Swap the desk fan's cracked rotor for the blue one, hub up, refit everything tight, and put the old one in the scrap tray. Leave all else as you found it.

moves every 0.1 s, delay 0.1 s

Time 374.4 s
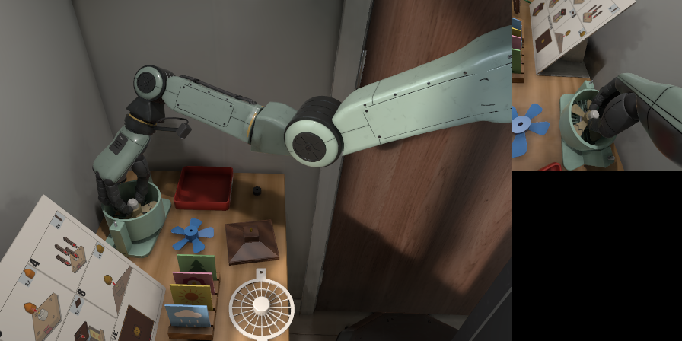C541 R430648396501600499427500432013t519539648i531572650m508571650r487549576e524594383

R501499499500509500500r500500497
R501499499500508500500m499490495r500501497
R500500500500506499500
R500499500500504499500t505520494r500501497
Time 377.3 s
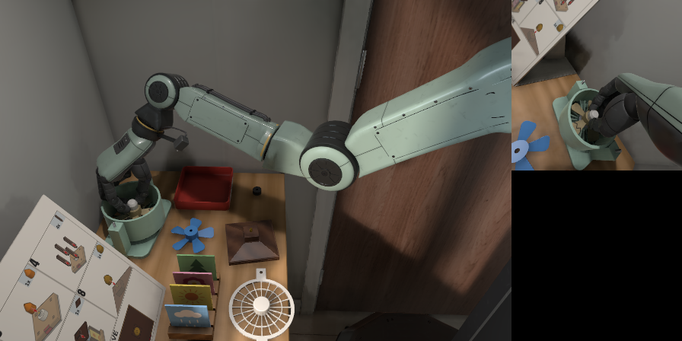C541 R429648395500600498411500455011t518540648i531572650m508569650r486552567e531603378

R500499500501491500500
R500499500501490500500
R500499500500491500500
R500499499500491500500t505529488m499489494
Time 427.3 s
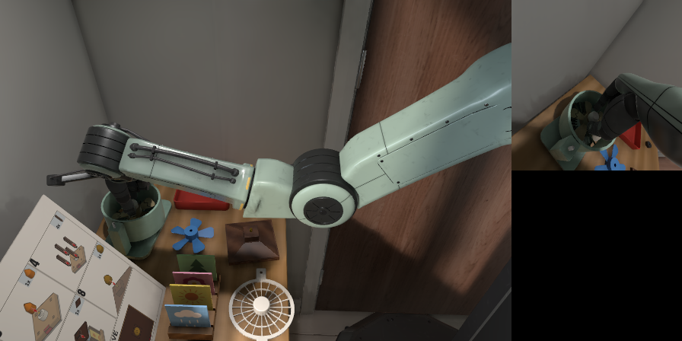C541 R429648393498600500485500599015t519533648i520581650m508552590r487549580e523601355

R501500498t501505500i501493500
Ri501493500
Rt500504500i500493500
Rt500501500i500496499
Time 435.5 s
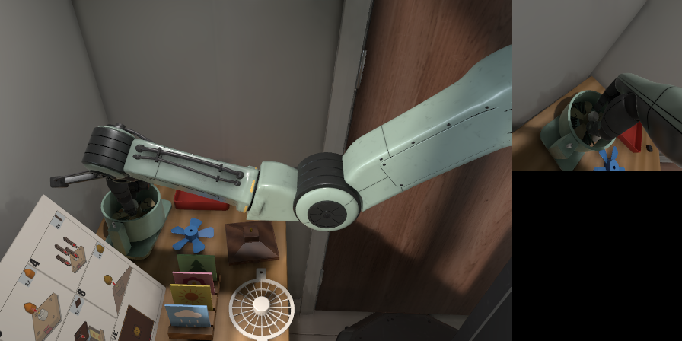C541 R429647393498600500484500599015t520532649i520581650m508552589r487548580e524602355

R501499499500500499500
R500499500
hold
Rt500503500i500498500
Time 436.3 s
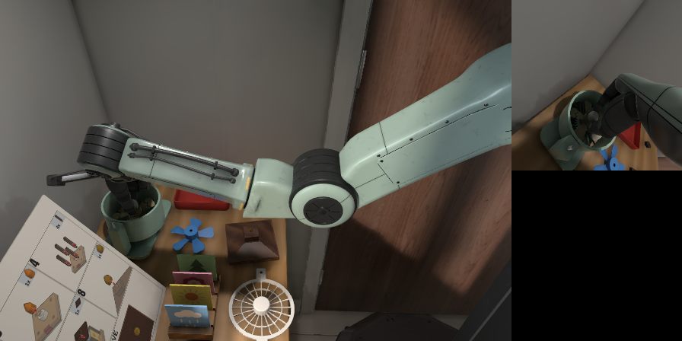C541 R429647393499600500485500599010t520535649i521577650m508552589r487548580e523601355

Ri501495500
Ri500495500
Rt500505499i500497499
Rt500509498i500495498m500500497r500500497
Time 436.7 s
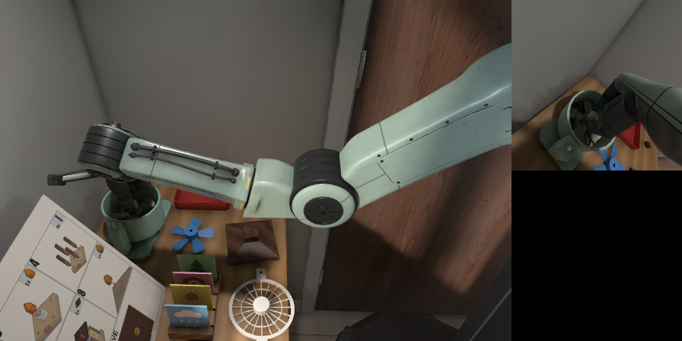C541 R429647394499600500485500599009t520534649i521572651m508552589r487548580e523601355

R500500500500499500500i501495498m500499496r500500496
R500499500500495500500t501508498i501494498m500500496
R500499500500491500500m500500496r500500497
R500499500500488500500i501493498m500500496r500500497
R500499500500486500500m500500496r500500497
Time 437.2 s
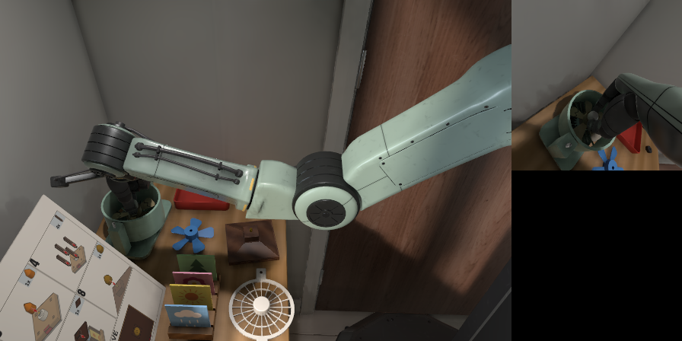C541 R429648394499600500478500597007t520536649i521572650m508552585r487548575e525603356

R500500500500484500500t500507499m500500496r500501497
R500499500500482500500
R500499500500481500500m500501497r500501497
R500500500499480500500
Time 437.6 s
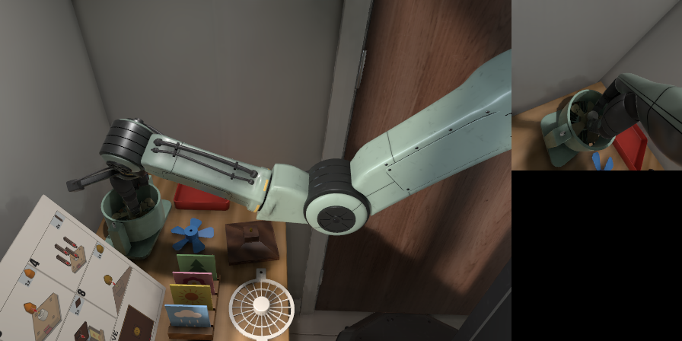C541 R429647394500600500455500589007t520536649i521572650m508552580r487549572e530608357

R500500500499479500500
R500500500500478501500t499506498r500501499
R501500500500477501500
R501499500500476500500
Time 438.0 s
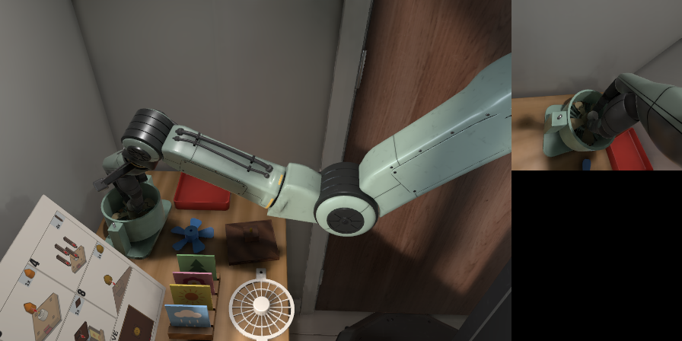C541 R429648394500600500428500570007t520536649i521573650m508553578r487550569e535612360

R501500500500476499500
R500500500499476500500
R501500500499475500500
R501500500500475500500
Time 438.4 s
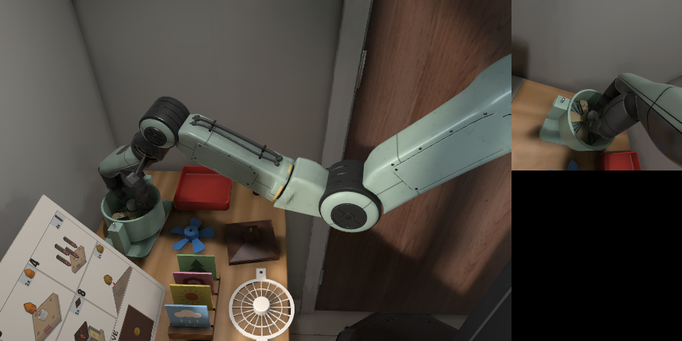C541 R430648394501600500408501539007t520536648i521573650m508553578r487551569e538613364

R501500500500475499500
R501500500499475499500
R501500500499475499500
R501500500499476500500
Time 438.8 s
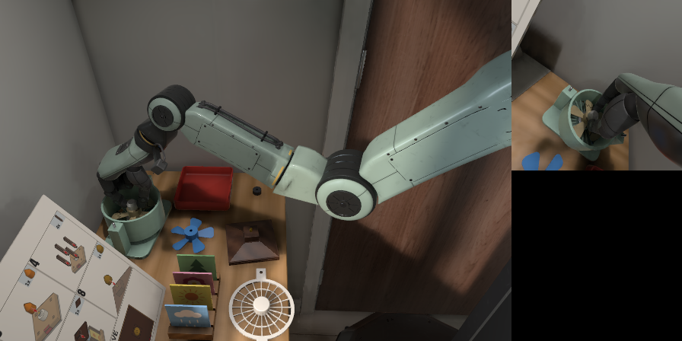C541 R430648394501600501400501501007t520537648i521573650m508553578r487551569e537611369

R501500500500477500500
R501499500500478499500
R501499500499479499500
R501500500499480499500
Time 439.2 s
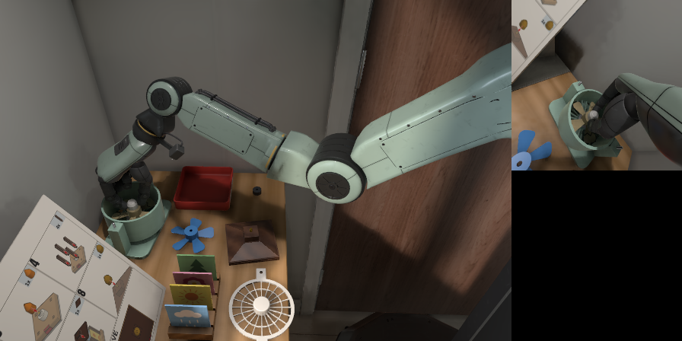C541 R429647394500600502406501465007t520537648i521573650m508553578r487551569e533606375

R502500500500481499500
R501499501500482499500
R501499501500484499500
R501499500500486499500
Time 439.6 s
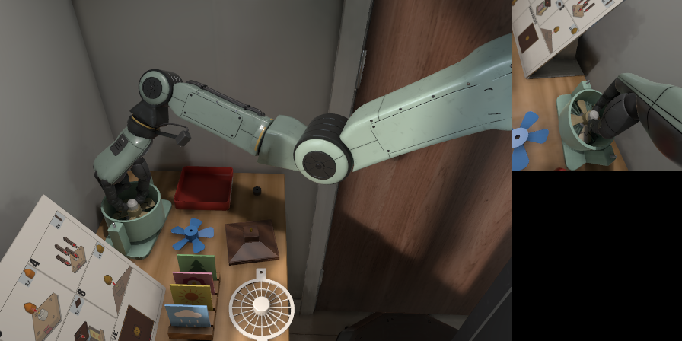C541 R429647395500600502420501439007t519537648i521573650m508553578r487551569e528599379

R501499500499489499500
R501499501499491499500
hold
hold
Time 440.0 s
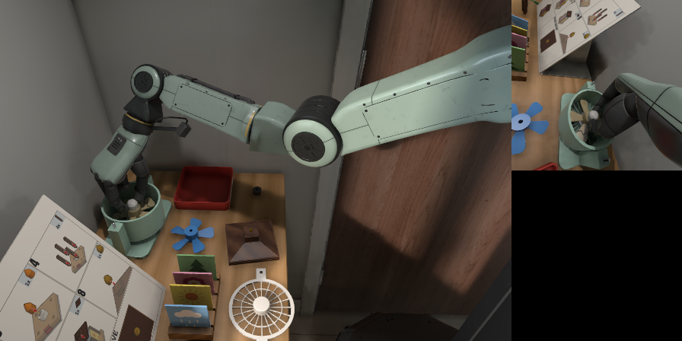C541 R429647395500600502433501426007t520537648i521573650m508553578r487551569e523592382

hold
Rt499503500i501495499
Rt500501500i500499500
Rt500499500i500501500
hold
Rt500499500
Rt500498500i500500499
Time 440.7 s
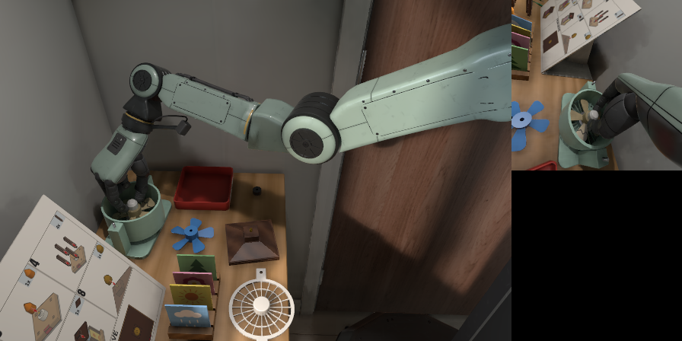C541 R429647395501600502433501425010t519536649i521576651m508553578r487551569e523592383

Rt500496500i499503499
hold
Rt500499500i499503500
Ri499503500m500500502r500499504
Rt501500500i500501500m500501505r500499506
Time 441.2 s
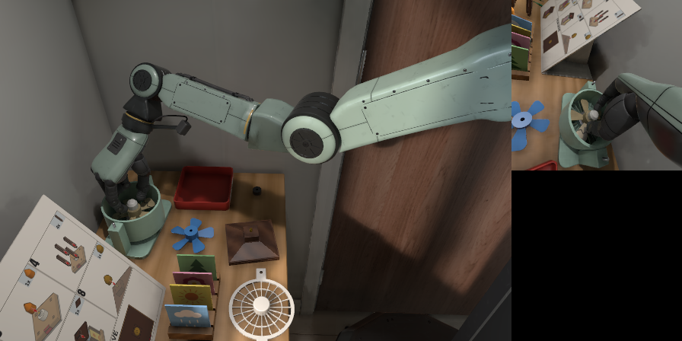C541 R430647395501600502433502425015t519532649i520579650m508553578r487551569e523592383

Rt500499500m500500506r500498507
Rm500500504r500499506
Rm500500503r500499504
Rm499500503r500500503
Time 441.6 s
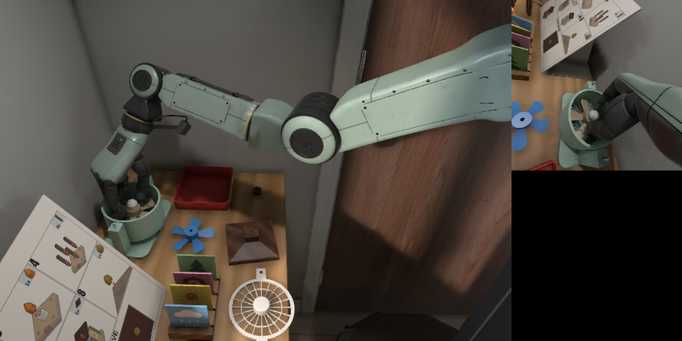C541 R430647395501600502433502425016t520532649i520581650m508553584r487548578e523592383

R500500500500502500500
R500500500500508501500m500500503
R501500500500515501500
R501500500500521500500m500500502
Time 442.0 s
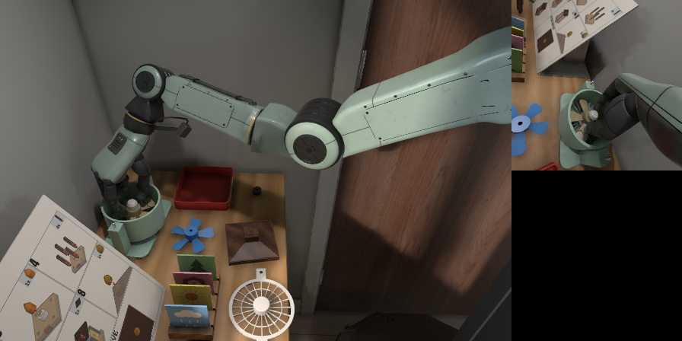C541 R430647395500600501427501432016t519532649i520581650m508553587r487549580e524594382

R500501500500525500500m500500502
R500501499500528501500
R500500499500530501500
R500500499500532501500
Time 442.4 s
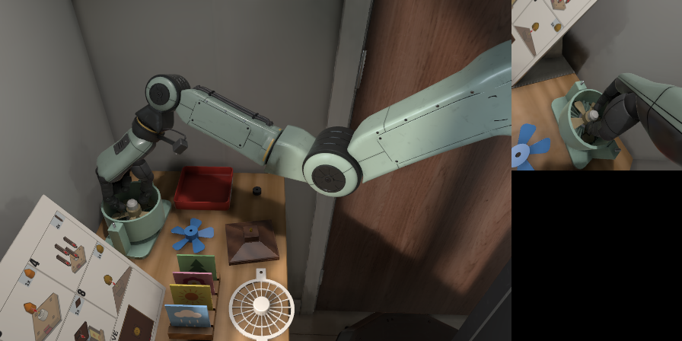C541 R430647394500600501406500466016t519532649i520580650m508553589r487549580e532605376

R500501500501533501500
R500501499501533500500
R500500499500533500500
R500500499500533501500
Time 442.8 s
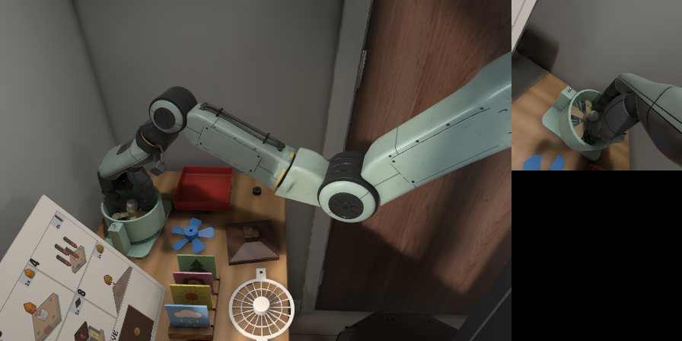C541 R430647394500600500401500516016t519532649i520580650m508553589r487549580e538612368

R500501499501533501500
R500501499501533500500
R499501500501533500500
R499501500501533500500
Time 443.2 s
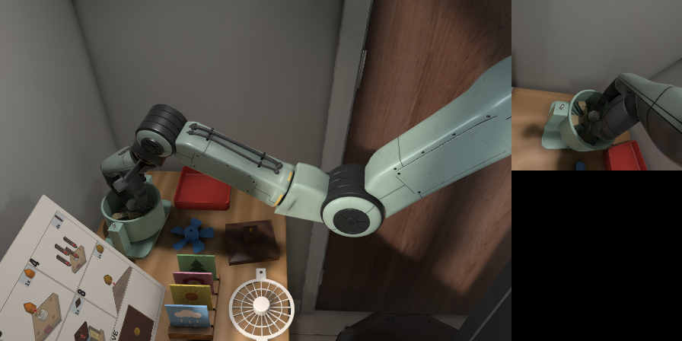C541 R429648393498600500422498562016t519532649i520580650m508553589r487549580e538614361

R500500499500532499500
R500499499500530499500
R500500500501528500500
R500500500500524499500
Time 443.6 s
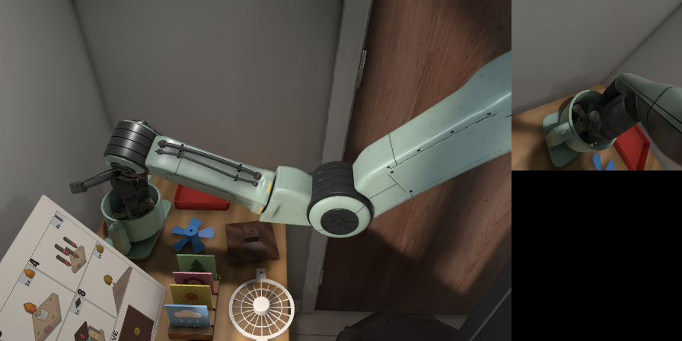C541 R429648393498600500460499591016t519532649i520580650m508553589r487549580e531609356

R500500499499520498500
R500500500499514499500
R500500500499506499500
hold
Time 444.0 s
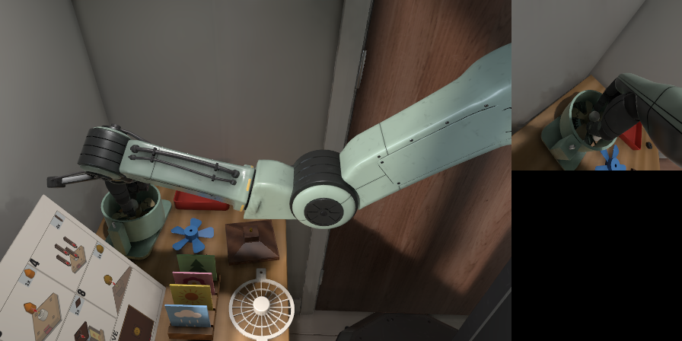C541 R429648393499600500485500599016t519532649i520580650m508553589r487549580e523602355

R500499500500500500500
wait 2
Rt500503500i500497500
Rt500505500i500496500
Ri500496500
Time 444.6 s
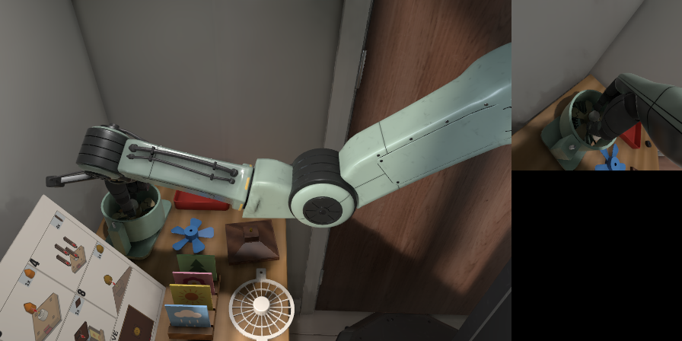C541 R429648393499600499485500599015t519532649i520580650m508553589r487549580e523601355

Rt500504500i501495500
Rt500504500i501495500
Rt500499500i501495500
Rt500502499i500498499
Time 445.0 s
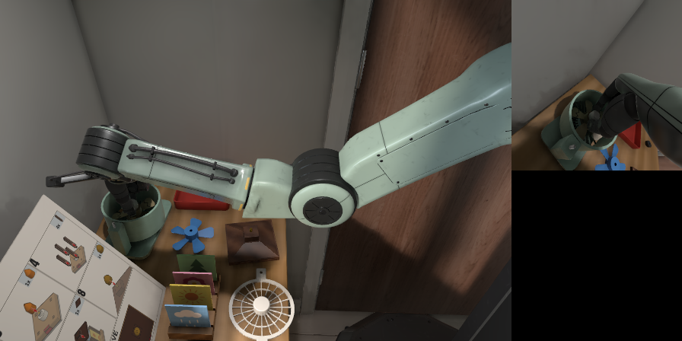C541 R429648393499600499485500599008t520537649i521575650m508553590r487549580e523601355

Rt500506498i500495498m500499497r500500497
R500500500t501507498m500499496r500500496
Rt501507499i501495499
Rm500500496r500500497
Rm500500496r500500497
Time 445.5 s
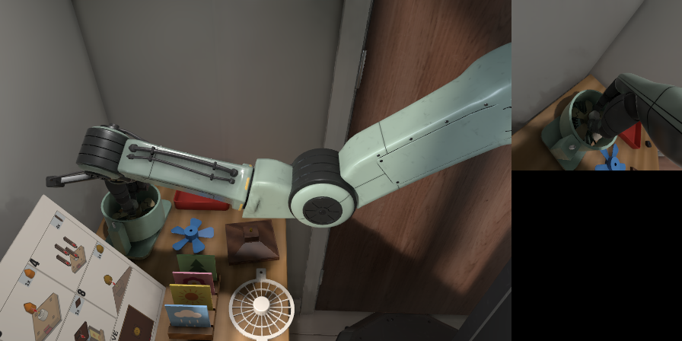C541 R429648393499600499485500599007t520537648i521574650m508552586r487549576e523601355

Rm500500496r500500497
Rm500500496r500501497
hold
R500499500500498500500m500501497r500501497
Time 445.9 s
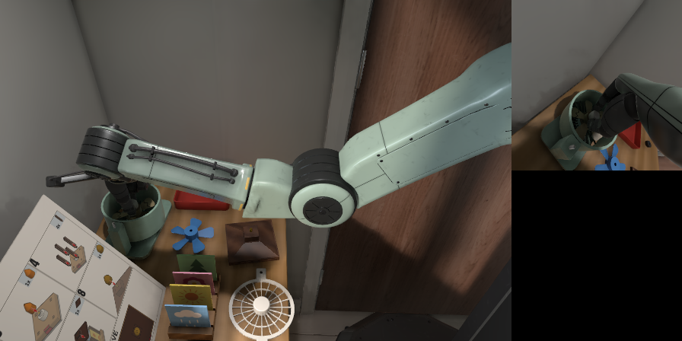C541 R429648393499600499485500599007t520537649i521574650m508552581r487549572e523601355

R500499500500494500500
R500500501500490500500
R500500501500488500500
R500500500500486500500
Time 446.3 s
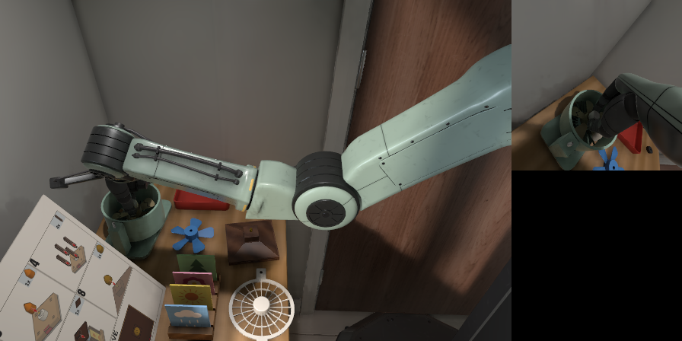C541 R429648393499600499477500597007t520537649i521574650m508553578r487550570e525603355

R500500500500484500500
R500500500500482500500
R500500500500481500500
R500500500499480500500
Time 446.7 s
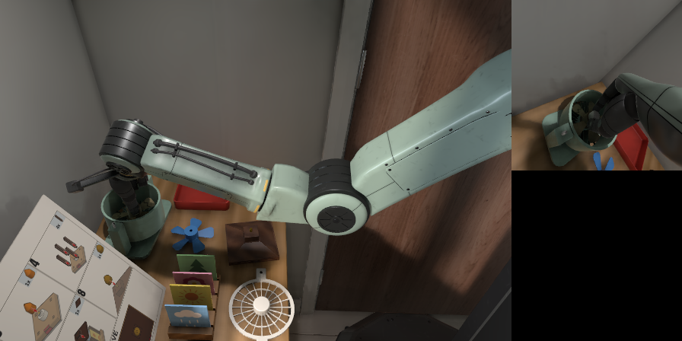C541 R429648393500600500454500589007t520537649i521574650m508553578r487550569e530608357

R500500501499478500500
R500500500500477500500
R500500500500477500500
R500500500499476500500
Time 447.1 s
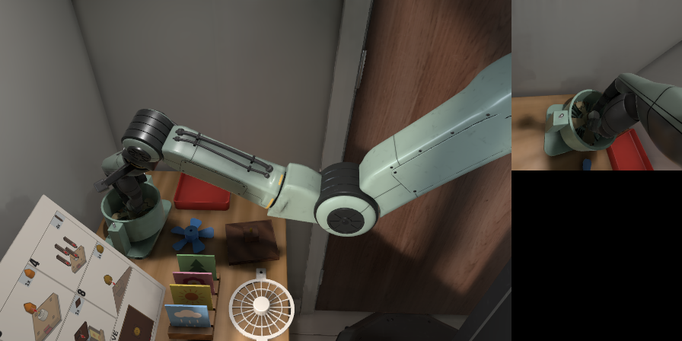C541 R429648393501600500427501569007t520537649i521574650m508553578r487550569e535612360

R500500500499476500500
R500500500500475500500
R500500500500475500500
R500500500499475500500
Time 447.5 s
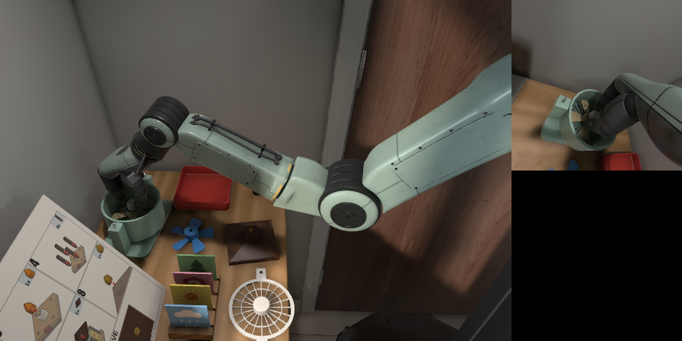C541 R430648393501600500407501537007t520537649i521574650m508553578r487550569e538613364

R500500500499475500500
R500500500500475500500
R500500500500476500500
R500500500499476500500
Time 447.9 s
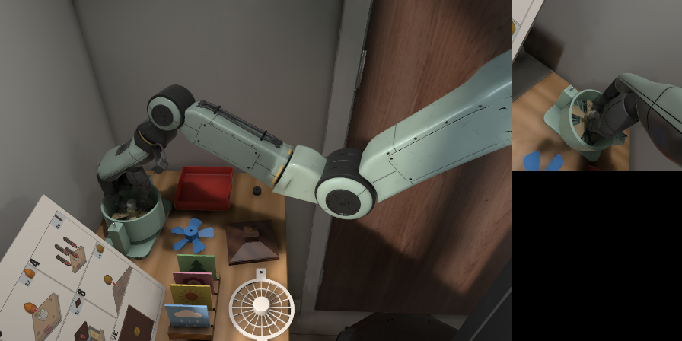C541 R430648394501600501400501499007t520537649i521574650m508553578r487550569e537611369

R500500500499477500500
R500500500500478500500
R500500500500479500500
R500500500500480500500
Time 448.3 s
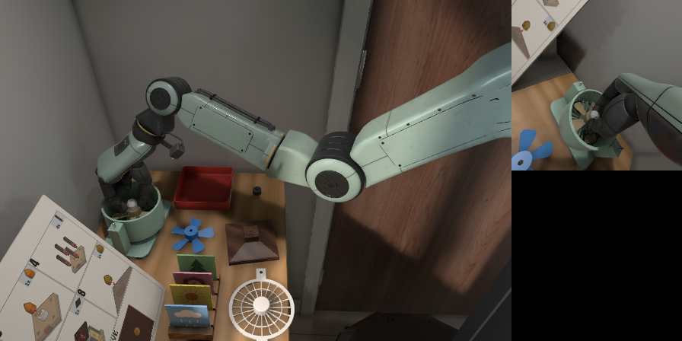C541 R430648394501600501407501464007t520537649i521574650m508553578r487550569e533606375

R501500500500482500500
R500500500500483500500
R500500500500485499500t499506498i501494498r500501500
R500500500500487499500
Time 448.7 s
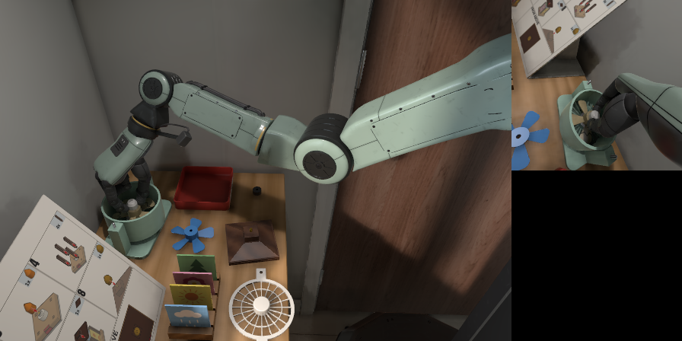C541 R430648394500600502421501439007t520538649i521574650m508553578r487550569e528599379

R500500500500488500500
R500499500500492500500
R501499500499496500500
hold
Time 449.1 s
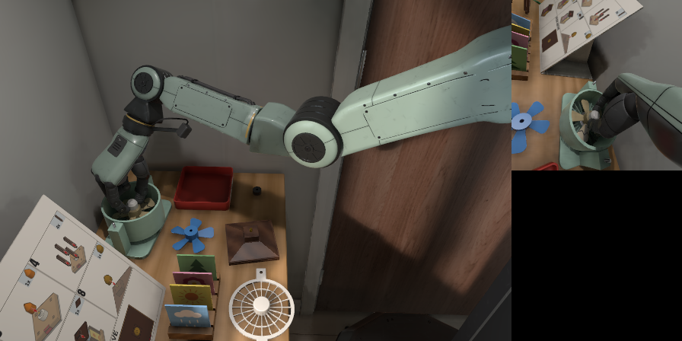C541 R430648394500600502433502426007t520537648i521574650m508553578r487551569e524593382

hold
Rt500504499i500495499
Rt500502500i500498500
Rt500499500i500501500
hold
R500500500t500499500
Rt500499500i500501500
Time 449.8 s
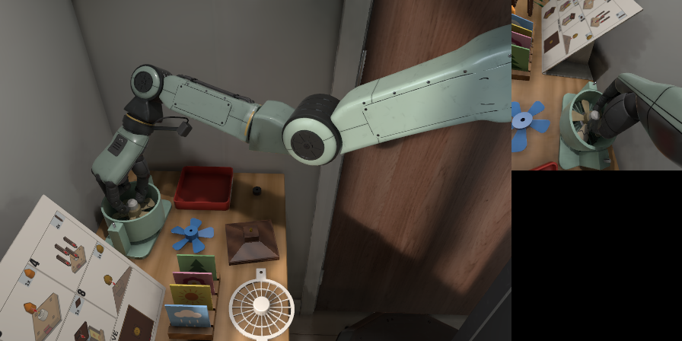C541 R430648394500600501434501425009t519536649i521576650m508553578r487551569e523592382

Rt500497500i500503500
Rt500497500i500504500
Ri499503500m500500502r500499503
Rm500498505r500499506
Rt500499500i499501500m500499508r500498507
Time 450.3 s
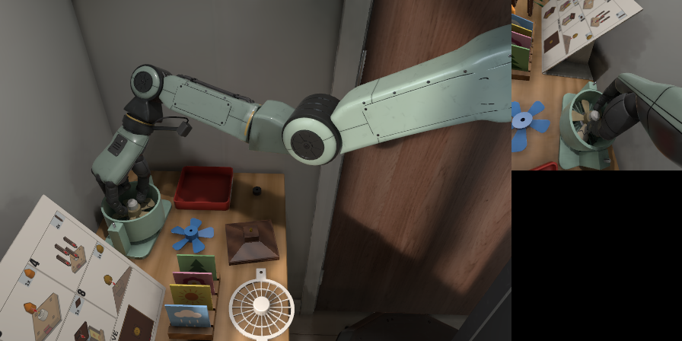C541 R430648394500600501434501425014t519533649i521579650m508553579r487550571e523592382

Rr500499506
Rm499501505r500499504
hold
Rm500500503
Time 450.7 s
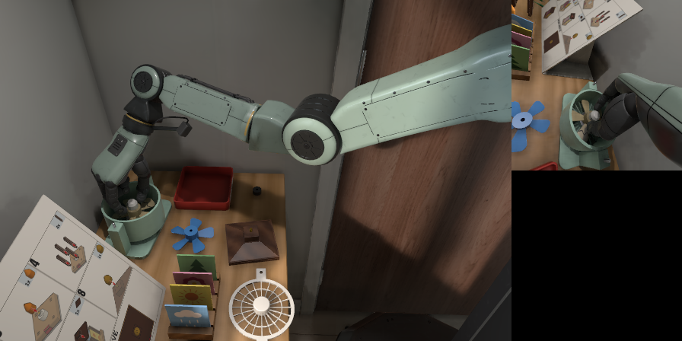C541 R430648394500600501434501425015t519532649i520580650m508552587r487548579e523592382

R500500500500501500500m500500502r500500501
R500500500500507500500
R500500500500514500500
R500500500500519500500
